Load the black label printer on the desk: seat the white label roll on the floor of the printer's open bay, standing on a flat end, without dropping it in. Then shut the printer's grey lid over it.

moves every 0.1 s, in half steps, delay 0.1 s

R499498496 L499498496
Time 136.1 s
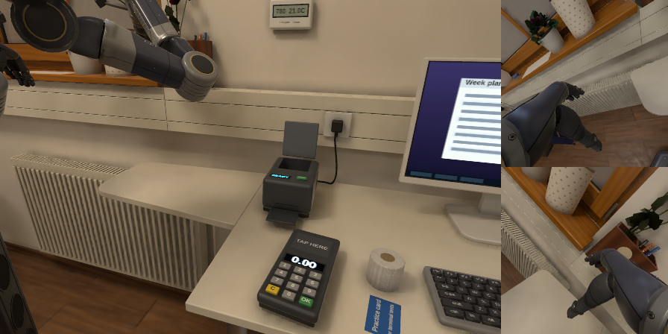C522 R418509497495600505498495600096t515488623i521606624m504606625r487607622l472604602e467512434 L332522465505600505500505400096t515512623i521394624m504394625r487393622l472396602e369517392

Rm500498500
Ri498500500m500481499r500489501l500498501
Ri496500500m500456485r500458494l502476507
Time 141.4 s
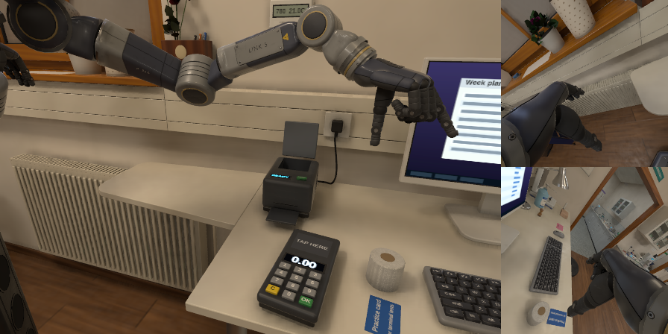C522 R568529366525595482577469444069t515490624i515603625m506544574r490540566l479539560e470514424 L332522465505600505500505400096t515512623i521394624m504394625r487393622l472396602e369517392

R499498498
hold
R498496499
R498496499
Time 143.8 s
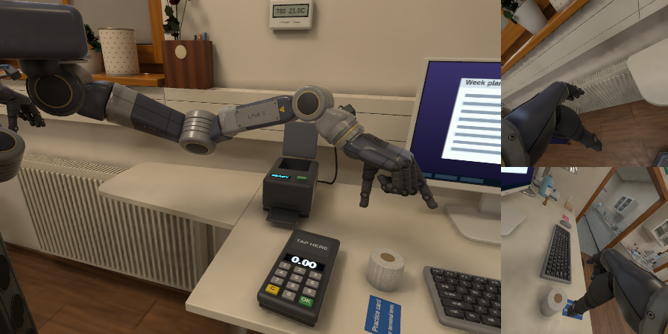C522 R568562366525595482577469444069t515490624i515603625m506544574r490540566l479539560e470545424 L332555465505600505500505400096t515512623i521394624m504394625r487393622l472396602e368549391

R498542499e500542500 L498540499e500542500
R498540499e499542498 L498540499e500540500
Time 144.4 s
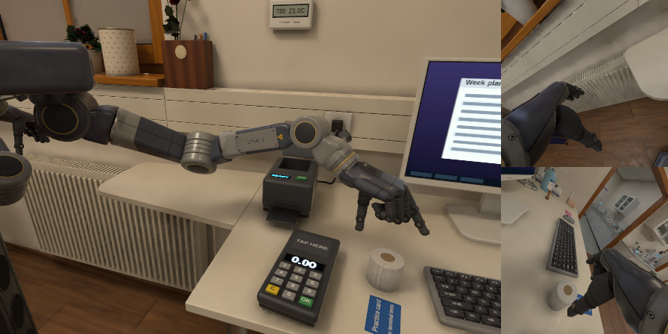C522 R568575366525595482577469444069t515490624i515603625m506544574r490540566l479539560e470558424 L332568465505600505500505400096t515512623i521394624m504394625r487393622l472396602e368562391

R498530499e502536499 L498530499e501534504
R498520499e502526499 L498522499e501526504
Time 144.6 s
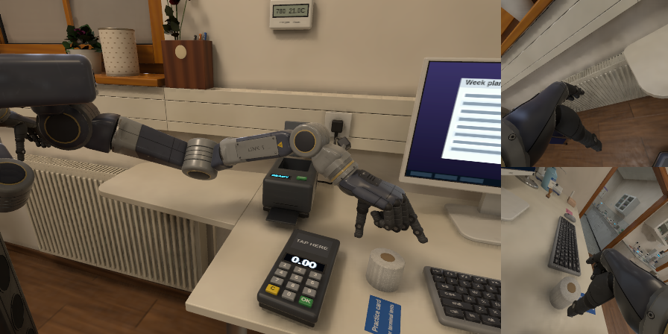C522 R568579366525595482577469444069t515490624i515603625m506544574r490540566l479539560e470563424 L332572465505600505500505400096t515512623i521394624m504394625r487393622l472396602e368566391

R498508499 L499510498
hold
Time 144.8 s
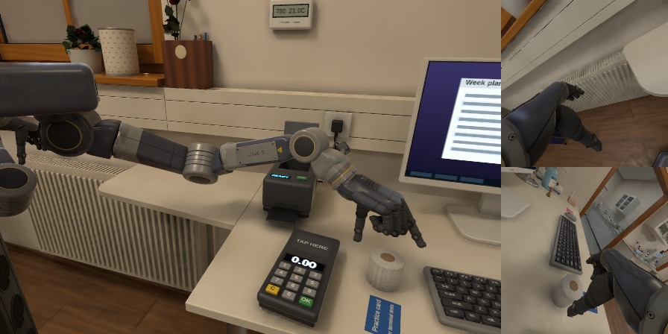C522 R568581366525595482577469444069t515490624i515603625m506544574r490540566l479539560e470566424 L332574465505600505500505400096t515512623i521394624m504394625r487393622l472396602e369569392

R499500498 L498500499
hold
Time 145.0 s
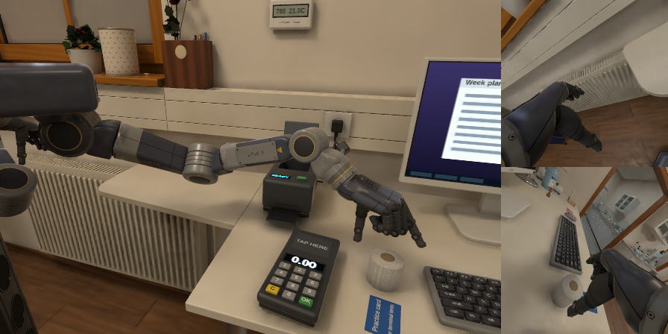C522 R568581366525595482577469444069t515490624i515603625m506544574r490540566l479539560e470566424 L332574465505600505500505400096t515512623i521394624m504394625r487393622l472396602e369570392

hold
R499502498t500501500i500499500
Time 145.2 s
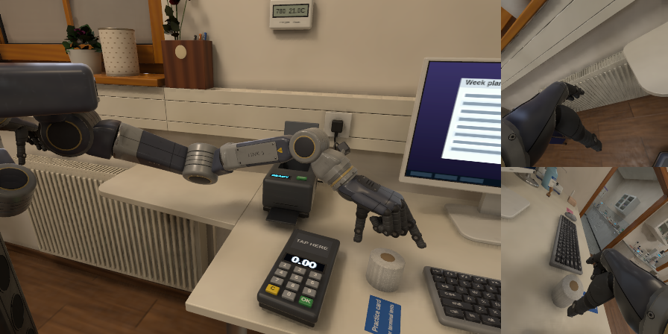C522 R568581366525595482577469444069t515490624i515603625m506544574r490540566l479539560e470566424 L332574465505600505500505400096t515512623i521394624m504394625r487393622l472396602e368570392

R502516493504500507500t500506501i500496501
R507532488510500512500t500518503i500485503m500500498r500500498l500500498e517464489
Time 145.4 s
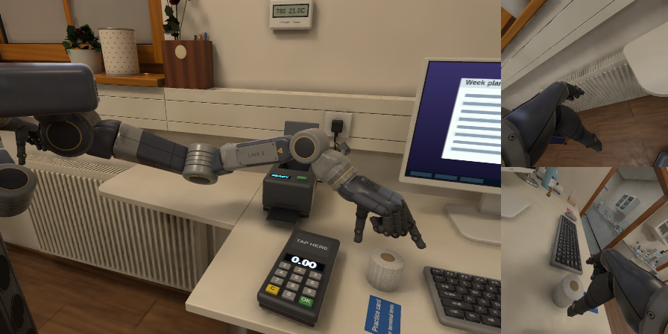C522 R568582366524595482577470444067t515491624i515601625m506544574r490540566l479539560e470566424 L332574465505600505500505400096t515512623i521394624m504394625r487393622l472396602e368570392

R507534488510500512500t500506501i500498500m501500500r500500499l500499500e521444500
R504530493510500512500t500514502i500491501m500500498r500500498l500500498e517430507
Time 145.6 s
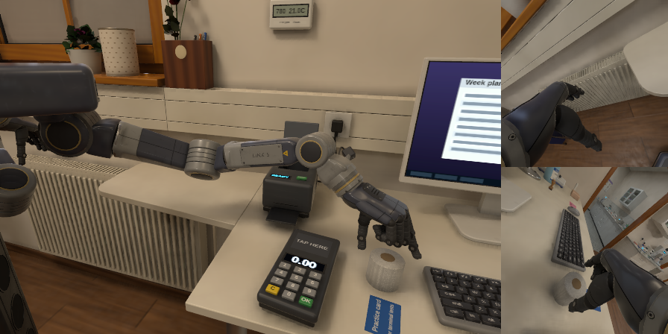C522 R569586364519597486579476443052t515500626i515590628m506544573r490540565l478539559e472563423 L332574465505600505500505400096t515512623i521394624m504394625r487393622l472396602e368570392

R501526498507500510500t500497499i500509498m500500501r500500501l500500501e518418505
R501522504504500507500t500507500i500499500m500500499r500500499l501500499e509438503
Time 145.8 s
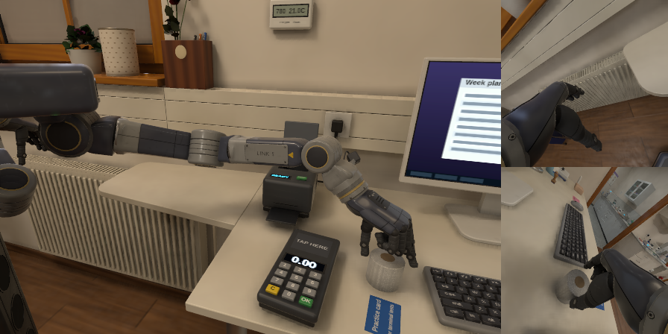C522 R570590364515598490579482442046t515504626i515586628m506544573r490540565l478539558e474555423 L332574465505600505500505400096t515512623i521394624m504394625r487393622l472396602e369570392

R500520506t500513500i500492500m500500497r500500497l501501497e503466503
R498514501t500514501i500490501r500500497l501501497e501486502
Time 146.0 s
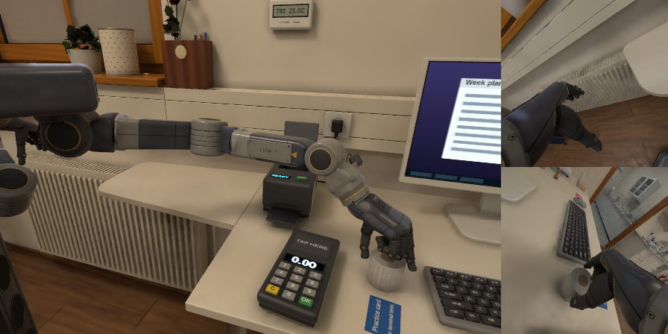C522 R570592365513599491580484442045t515505626i515587628m506544573r490540565l479539558e475547424 L332574465505600505500505400096t515512623i521394624m504394625r487393622l472396602e368570392

Rt500487498i500515496m500500502r500500502l500500502e500498500 L499500498
Rt500484497i500519495m500499504r500500502l500499503
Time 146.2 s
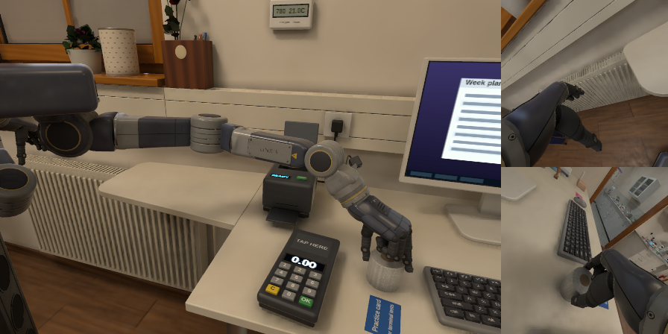C522 R570593365513599490580484442042t515508626i515584629m506544570r490540562l479540556e475545424 L332575465505600505500505400096t515512623i521394624m504394625r487393622l472396602e368570392

Rt500482497i500520494r500500502
R498500499t500494499i500508497m500500501r500500501l500500501
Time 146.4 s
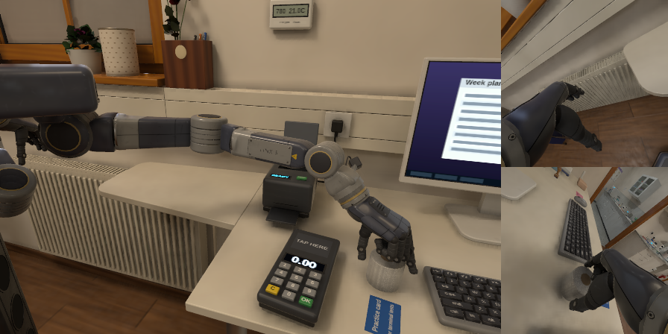C522 R570593365513599491580484442058t515496624i515596627m506543574r490540565l479539559e475545424 L332574465505600505500505400096t515512623i521394624m504394625r487393622l472396602e369570392

Rt500501500i500502499
Rt500508501i500498500
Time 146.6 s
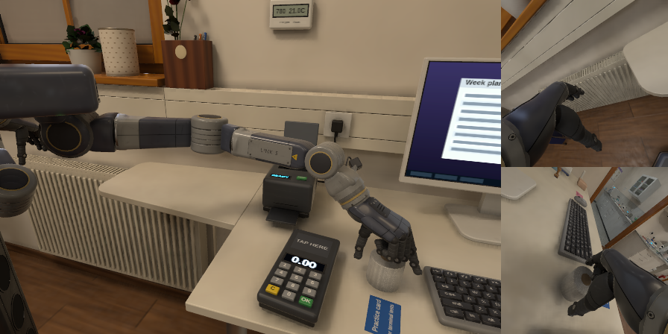C522 R570593365513599490580484442064t515492624i515599626m506543574r490540565l478539559e475545424 L332574465505600505500505400096t515512623i521394624m504394625r487393622l472396602e369570392

Rt500507500i500500499
Rt500507501i500502499
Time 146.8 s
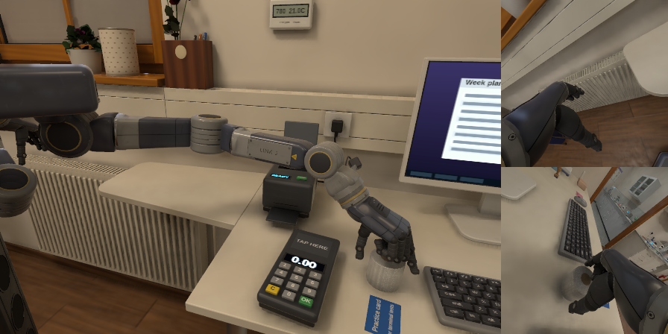C522 R570593365513599490580484442058t515496624i515595627m506543574r490540566l478539559e475545425 L332574465505600505500505400096t515512623i521394624m504394625r487393622l472396602e369570392

Rt500506500
Rt500506500i500504498
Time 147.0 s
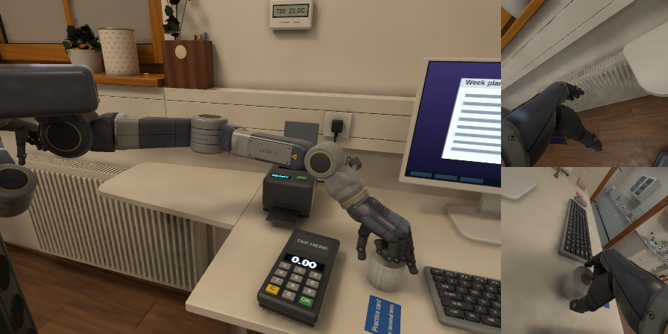C522 R570593365513599490580484442053t515500624i515593627m506543574r490540566l478539559e475545425 L332574465505600505500505400096t515512623i521394624m504394625r487393622l472396602e369570392

Ri500506498
Rt500505500i500509498
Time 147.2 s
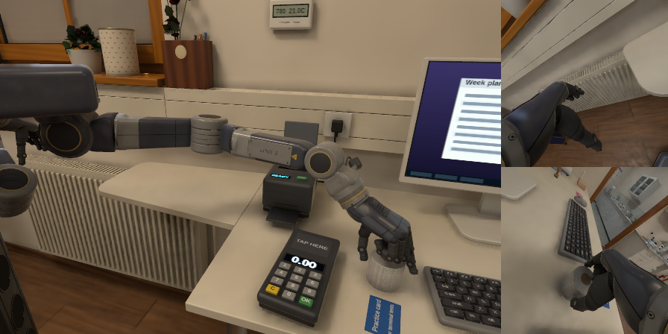C522 R570593365513599490580484442049t515504624i515593627m506543574r490540566l478539559e475545425 L332574465505600505500505400096t515512623i521394624m504394625r487393622l472396602e369570392

Rt500505500
Rt500505500
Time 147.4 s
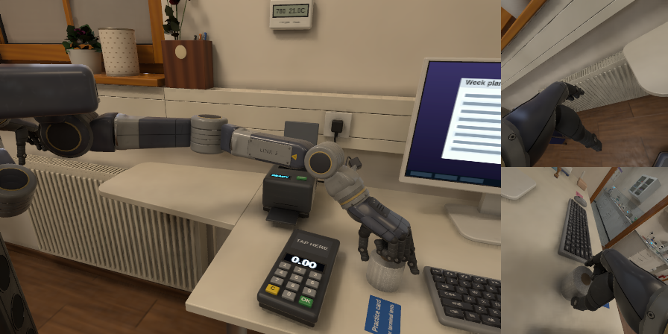C522 R570593365513599490580484442049t515507624i515597626m506543574r490540566l478539559e475545425 L332574465505600505500505400096t515512623i521394624m504394625r487393622l472396602e369570392

Rt500504500
Rt500504500
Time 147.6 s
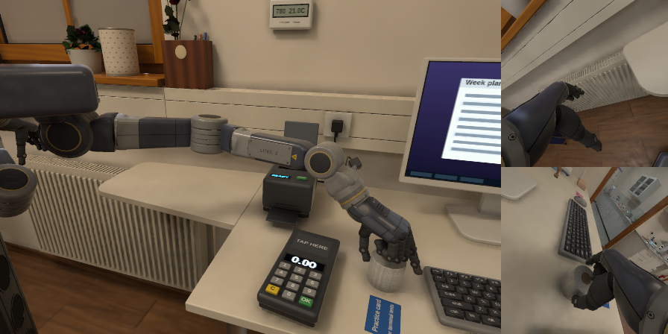C522 R570593365513599490580484442048t515509624i515601625m506543574r490540566l478539559e475545425 L332574465505600505500505400096t515512623i521394624m504394625r487393622l472396602e369570392

Rt500504500
hold
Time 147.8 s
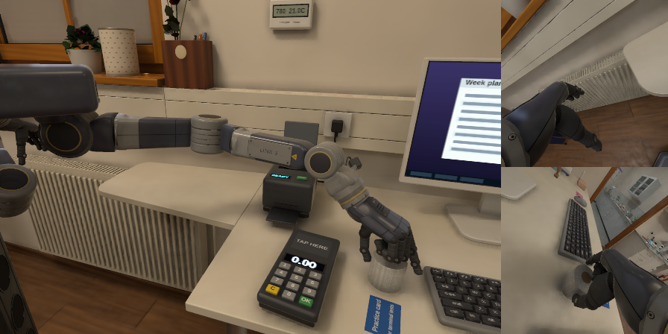C522 R570593365513599490580484442046t515511624i515601625m506543574r490540566l478539559e475545425 L332574465505600505500505400096t515512623i521394624m504394625r487393622l472396602e369570392

Rt500503500
hold
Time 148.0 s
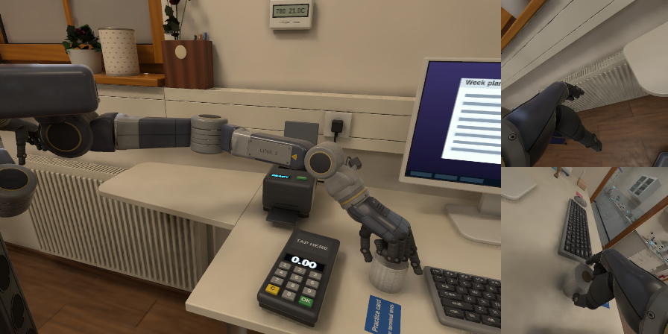C522 R570593365513599490580484442044t515513624i515601625m506543574r490540566l478539559e475545425 L332574465505600505500505400096t515512623i521394624m504394625r487393622l472396602e369570392

Rt500502500
Rt500502500
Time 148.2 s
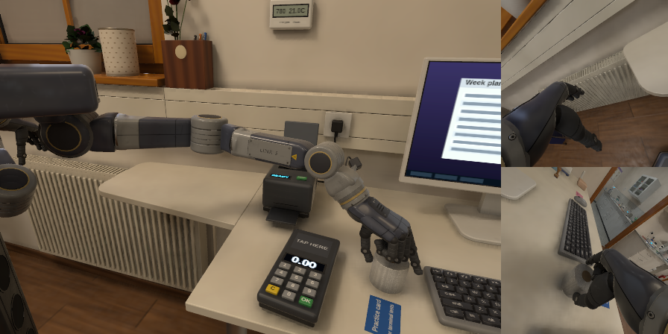C522 R570593365513599490580484442043t515514624i515601625m506543574r490540566l478539559e475545425 L332574465505600505500505400096t515512623i521394624m504394625r487393622l472396602e369570392

Ri500496501
Rt501509499i500489503m500500498r500501498l501500498
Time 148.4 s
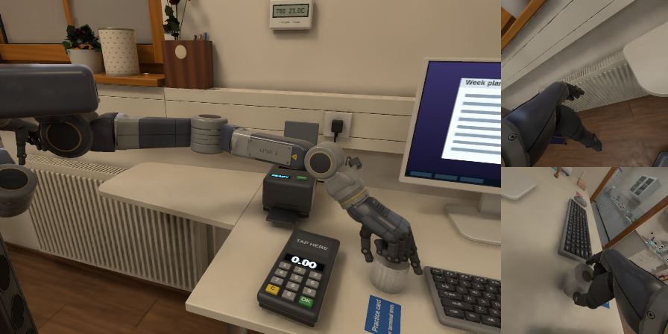C522 R570593365513599490580484442042t515515624i515601625m506543574r490540566l478539559e475545425 L332574465505600505500505400096t515512623i521394624m504394625r487393622l472396602e369570392

Rt501516497i500482503m500500497r500500497
Rt501517497i500483502m500500497l501500497
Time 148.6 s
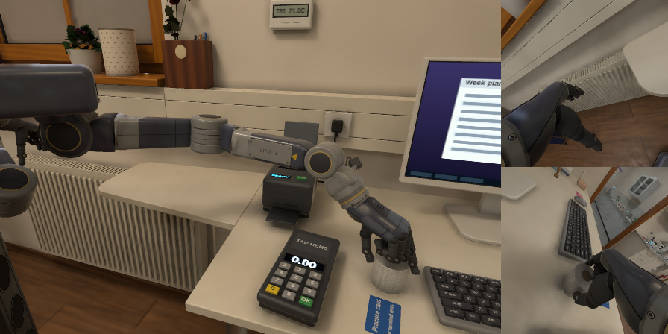C522 R570593365513599490580484442037t515517624i515595627m506543573r490540565l479539558e475545425 L332574465505600505500505400096t515512623i521394624m504394625r487393622l472396602e369570392

Rt501517497i501484502m500500497r500500497
Rt501517497i501484501m500500497r500500497l501500498
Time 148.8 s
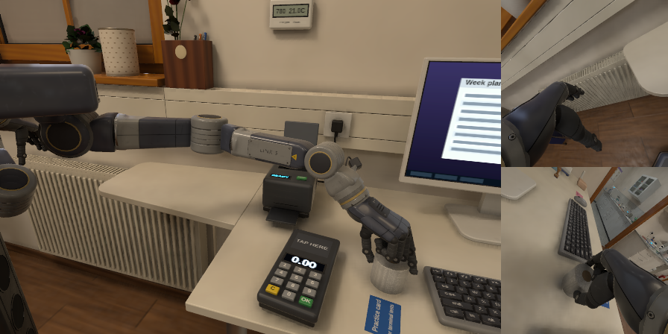C522 R570593365513599490580484442036t515518624i515593627m506543571r490540563l479539557e475545425 L332574465505600505500505400096t515512623i521394624m504394625r487393622l472396602e369570392

Rt501518497m500500497l501500498
Rm500500497r500500497l500500498
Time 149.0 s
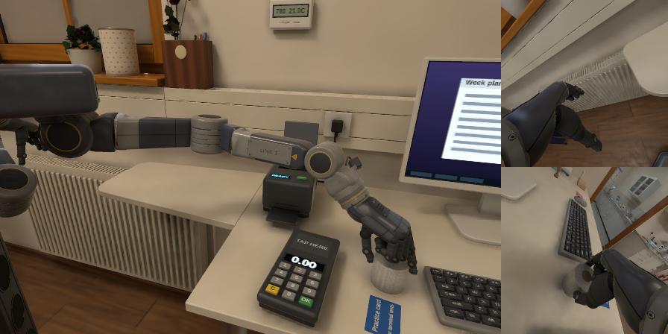C522 R570593365513599490580484442035t515517624i516592627m506543569r490540561l479539556e475545425 L332574465505600505500505400096t515512623i521394624m504394625r487393622l472396602e369570392

Ri500486501m500500497l500500498
hold
Rm500500497r500501498l500501498
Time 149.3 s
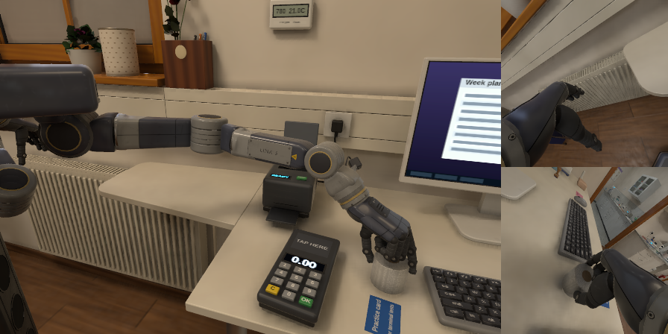C522 R570593365513599490580484442035t515518624i516592627m506544566r490540559l479539554e475545425 L332574465505600505500505400096t515512623i521394624m504394625r487393622l472396602e369570392

hold
R498496499 L498496499
R498486499m500501499r500501499l500501499e501488498 L498486499e501486498
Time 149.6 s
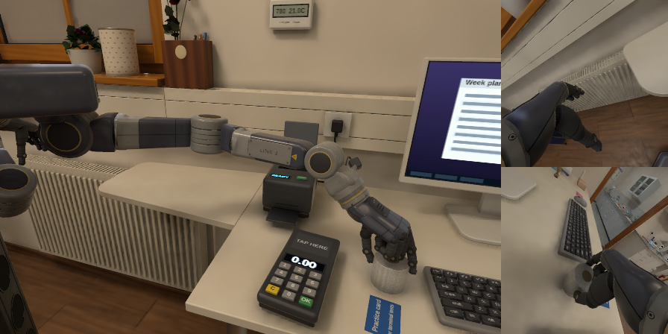C522 R570593365513599490580484442035t515518624i515592627m506544564r490541558l479540552e475545424 L332574465505600505500505400096t515512623i521394624m504394625r487393622l472396602e369570392

R499472498e501474498 L498474499e501472496
R499460498e501462498 L499462498e501462498
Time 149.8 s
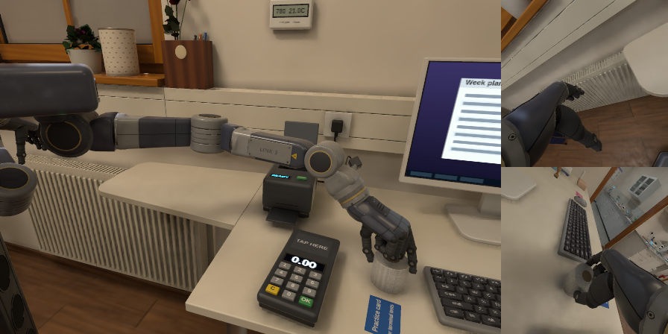C522 R570592365513599490580484442035t515518624i515592627m506544564r490541557l479541552e475544425 L332573465505600505500505400096t515512623i521394624m504394625r487393622l472396602e369569392

R498450499r499501499l500501499e501460498 L499452498e501458502
R498446499e500456500 L498448499e501454504
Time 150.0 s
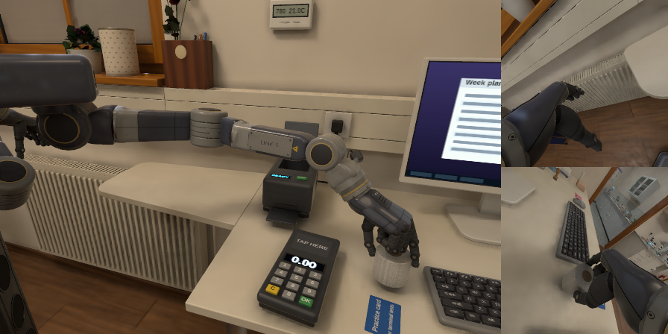C522 R570588365513599490580484442035t515518624i515592627m506544563r490541557l478541552e475540424 L332569465505600505500505400096t515512623i521394624m504394625r487393622l472396602e369564392

R498454499e499458498 L498454499e501456502
R498460499e499462498 L498460499e499460498
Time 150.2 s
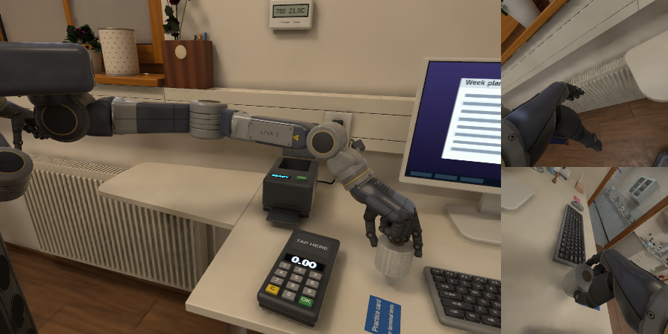C522 R570582365513599490580484442035t515518624i515592627m506544563r490542556l478542551e475535424 L332563465505600505500505400096t515512623i521394624m504394625r487393622l472396602e369559393

R498456499e499460498 L498458499e499460498
R498452499e499458498 L498456499e501456498
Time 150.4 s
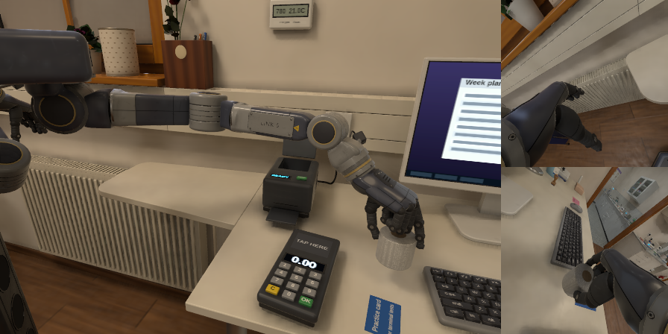C522 R570578365513599490580484442035t515518624i515592627m506544563r490542556l478542551e475531424 L332558465505600505500505400096t515512623i521394624m504394625r487393622l472396602e369554393

R498454499e501456498 L498456499e501456498
R498454499e501456498 L499456498e501456498
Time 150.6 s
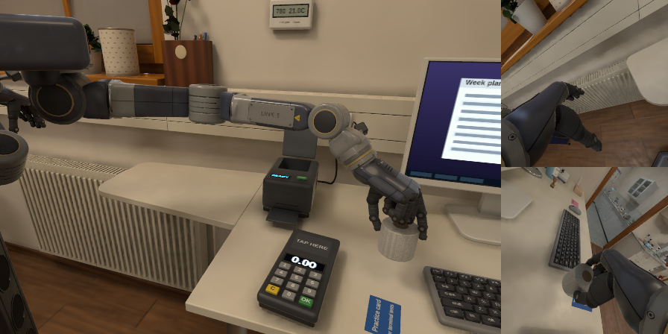C522 R570572365513599490580484442035t515518624i515592627m506544563r490542556l478542551e475526425 L332553465505600505500505400096t515512623i521394624m504394625r487393622l472396602e369549393

R498456499e501458498 L499458498e501458498
R498458499e501460498 L498460499e501460498
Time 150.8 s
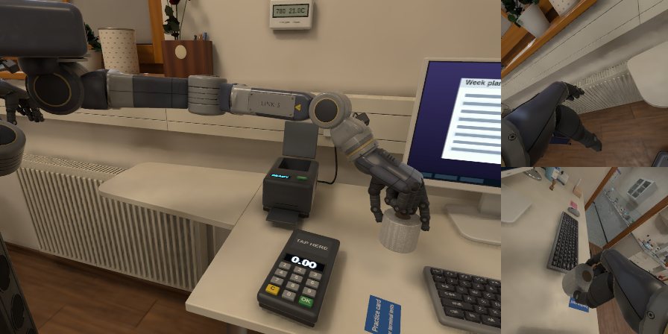C522 R570568365513599490580484442035t515518624i515592627m506544563r490542556l478542551e475521424 L332549465505600505500505400096t515512623i521394624m504394625r487393622l472396602e369545393

R498464499e499464498 L498464499e499464496
R498472499e499470498 L498474499e500470494
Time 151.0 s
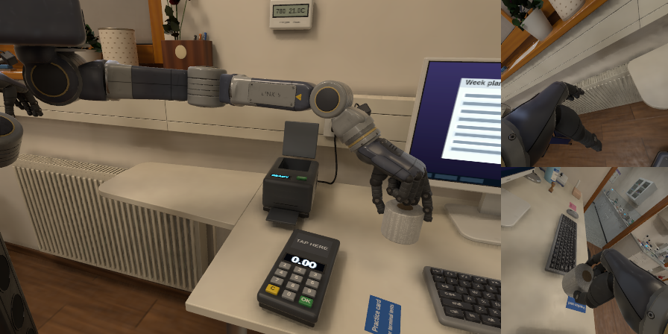C522 R570563365513599490580484442035t515518624i515592627m506544563r490542556l478542551e475516424 L332544465505600505500505400096t515512623i521394624m504394625r487393622l472396602e369540393

L498488499
hold
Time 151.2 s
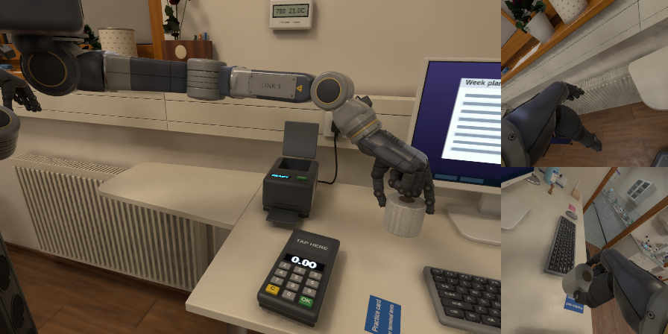C522 R570560365513599490580484442035t515518624i515592627m506544563r490542556l478542551e475512424 L332541465505600505500505400096t515512623i521394624m504394625r487393622l472396602e369536392

L499498498
hold
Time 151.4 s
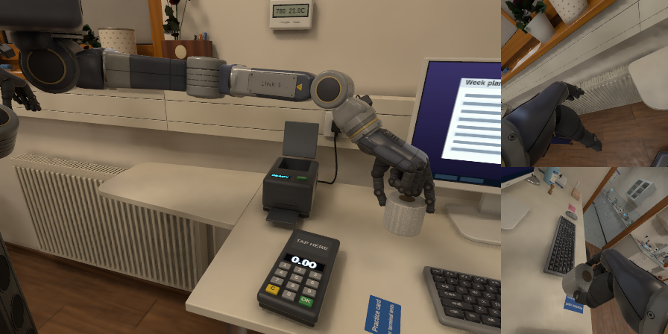C522 R570560365513599490580484442035t515518624i515592627m506544563r490542556l478542551e475512424 L332541465505600505500505400096t515512623i521394624m504394625r487393622l472396602e369536392

hold
R488494522500494500500
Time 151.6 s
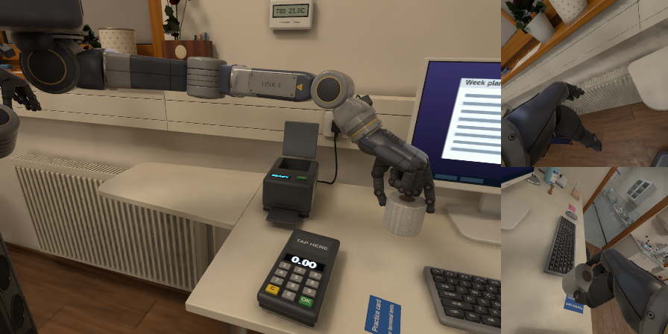C522 R570560365513599490580484442035t515518624i515592627m506544563r490542556l478542551e475512424 L332541465505600505500505400096t515512623i521394624m504394625r487393622l472396602e369536392

R479492550500488500500
R473490571500480500500
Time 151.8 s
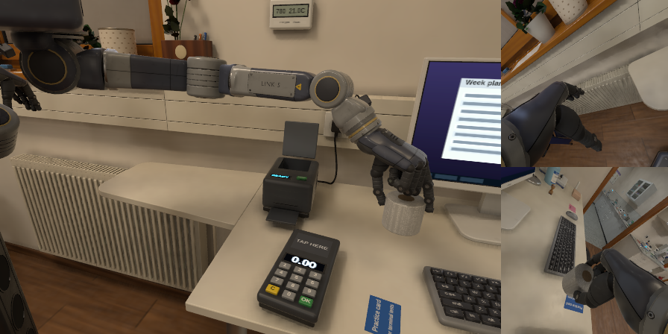C522 R569560366513599491581484443035t515518624i515592627m506544563r490542556l478542551e475512427 L332541464505600505500505400096t515512623i521394624m504394625r487393622l472396602e369536392

R468492583500476500500e474476568
R466494588500470500500
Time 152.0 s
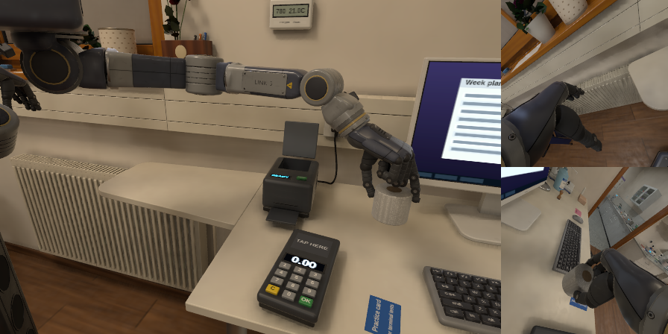C522 R566559374514599492585484449035t515518624i515592627m506544563r490542556l478542551e472510434 L332541464505600505500505400096t515512623i521394624m504394625r487393622l472396602e369536392

R465494586500466500500
R468494581501466502500
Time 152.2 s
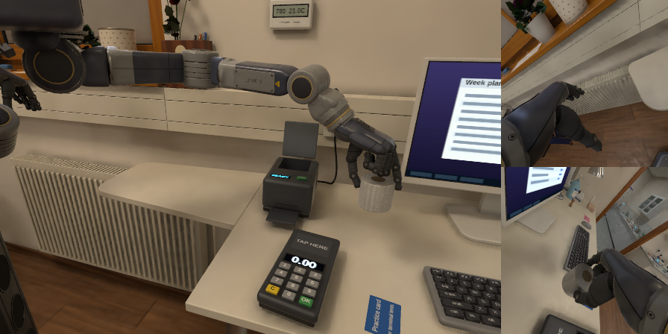C522 R563558384515599493590484459035t515518624i515592627m506544563r490542556l478542551e468507442 L332541465505600505500505400096t515512623i521394624m504394625r487393622l472396602e369536392

R472494579501466502500e473482542
R473496577501466502500e475482535
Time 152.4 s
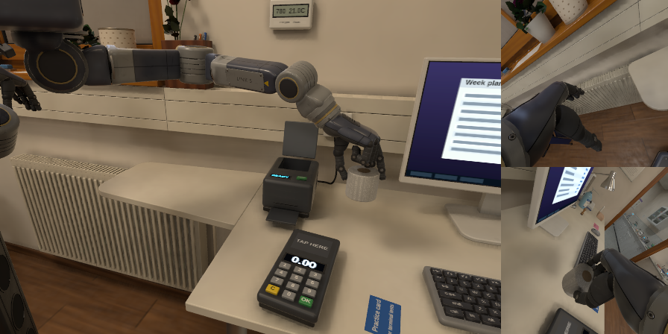C522 R559558394515599495594484471035t515518624i515592627m506544563r490542556l478542551e465505448 L332541465505600505500505400096t515512623i521394624m504394625r487393622l472396602e369536392

R472496573500466500500e478484530
R471498571502464499500e475484528
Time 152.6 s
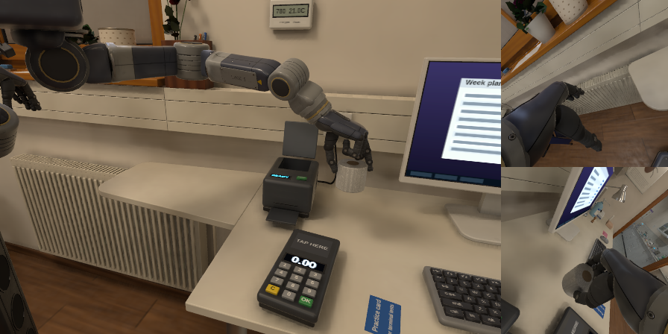C522 R556557403516599497597484484035t515518624i515592627m506544563r490542556l478542551e462503452 L332541465505600505500505400096t515512623i521394624m504394625r487393622l472396602e369536392

R471496571502464499500
R469498572501466502500
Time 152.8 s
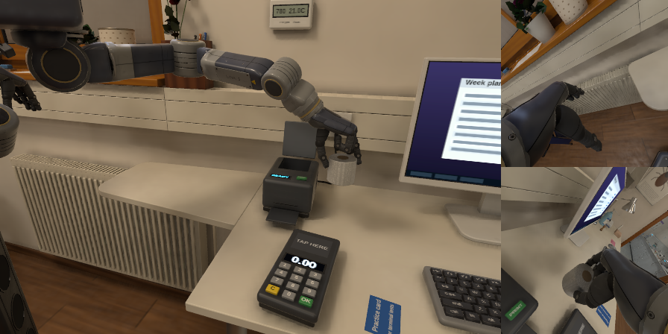C522 R553557411516599499599484497035t515518624i515592627m506544563r490542556l478542551e459501455 L332541465505600505500505400096t515512623i521394624m504394625r487393622l472396602e369536392

R470496576501466502500e476494524
R472498579500466500500e474494524
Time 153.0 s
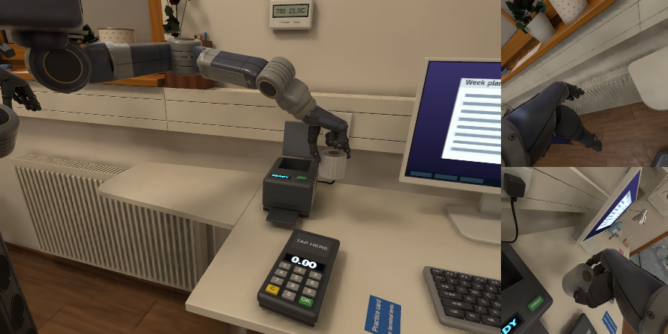C522 R550557419516599501598484510035t515518624i515592627m506544563r490542556l478542551e456501459 L332541465505600505500505400096t515512623i521394624m504394625r487393622l472396602e369536392

R470502582500466500500e475494522
R469504586501468502500e473498523
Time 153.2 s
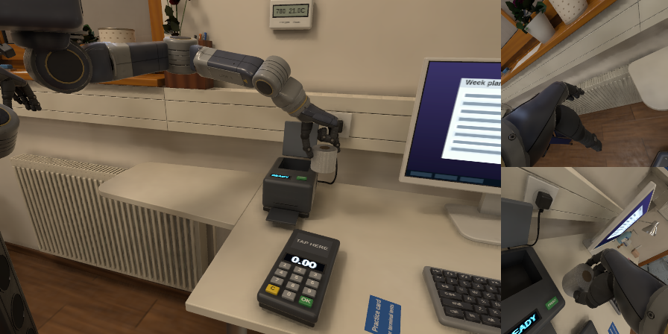C522 R547557429516599503596484523035t515518624i515592627m506544563r490542556l478542551e453500461 L332541465505600505500505400096t515512623i521394624m504394625r487393622l472396602e369536392

R469504586502472501500e471502523
R471506578502476499500e468502524
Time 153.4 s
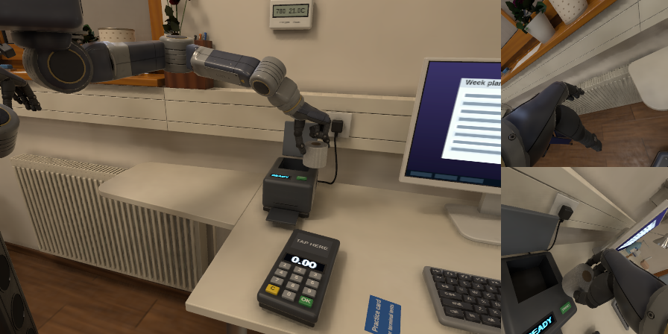C522 R544558439515599505593484534035t515518624i515592627m506544563r490542556l478542551e449499464 L332541465505600505500505400096t515512623i521394624m504394625r487393622l472396602e369536392

R474510566500484500500e471506521
R479510550500492500500e472504519
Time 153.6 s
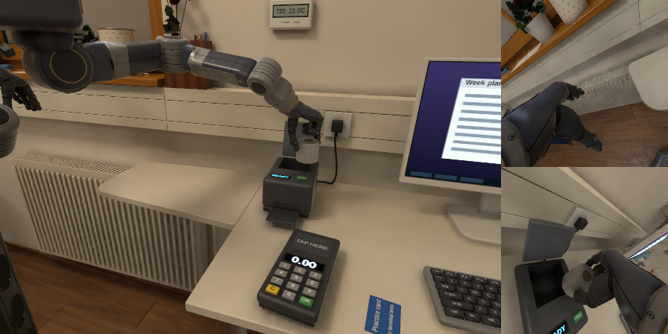C522 R540558448514599507589484543035t515518624i515592627m506544563r490542556l478542551e446500467 L332541465505600505500505400096t515512623i521394624m504394625r487393622l472396602e369536392

R486510536
R491504519t503518496i500487501r500501500
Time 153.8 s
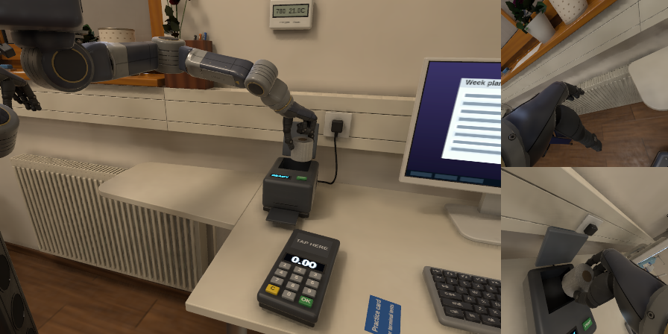C522 R538560454514599507587484546035t515518624i515592627m506544563r490542556l478542551e442500469 L332541465505600505500505400096t515512623i521394624m504394625r487393622l472396602e369536392

R497500503
hold
